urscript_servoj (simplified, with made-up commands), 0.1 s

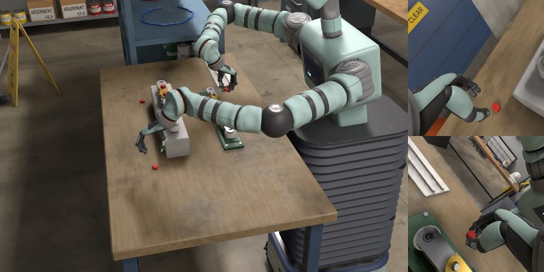R joints 90 67 -77 115 -103 123 17, 380 -212 66, 10 1 -100, -99 -14 -10, 10, tips 13 28 104, 20 53 105, 6 49 105. L joints 86 44 -62 67 85 -71 49, 704 149 75, 0 0 -100, -97 25 0, 35, tips 13 -15 104, 20 -64 105, 5 -63 105. Torso joints 191. Base. Camera 771 1465 936, -15 -83 -53, -98 20 -4
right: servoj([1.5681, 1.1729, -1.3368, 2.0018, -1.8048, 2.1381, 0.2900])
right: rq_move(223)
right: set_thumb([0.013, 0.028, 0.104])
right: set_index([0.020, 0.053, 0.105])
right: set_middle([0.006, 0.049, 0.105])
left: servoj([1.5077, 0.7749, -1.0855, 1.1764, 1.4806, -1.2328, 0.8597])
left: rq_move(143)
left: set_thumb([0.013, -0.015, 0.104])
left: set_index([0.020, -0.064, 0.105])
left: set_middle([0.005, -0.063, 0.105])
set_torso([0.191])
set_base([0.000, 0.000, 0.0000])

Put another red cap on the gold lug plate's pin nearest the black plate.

right: servoj([1.6009, 1.0813, -1.2922, 1.9228, -1.7926, 2.1313, 0.3857])
right: rq_move(255)
right: set_thumb([0.014, 0.044, 0.098])
right: set_index([0.019, 0.043, 0.102])
right: set_middle([0.005, 0.041, 0.101])
left: servoj([1.5075, 0.7760, -1.0852, 1.1786, 1.4809, -1.2331, 0.8607])
left: rq_move(142)
set_base([0.000, 0.000, -0.0002])
